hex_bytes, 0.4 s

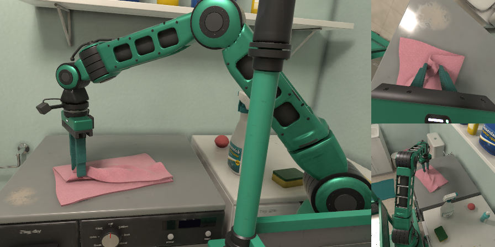R -291 379 742, 0 100 0, -61 1 79, 39. Camera 1266, 2 28 96, 100 -7 0

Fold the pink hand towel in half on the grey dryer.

8078017F57EA8017FFCE0
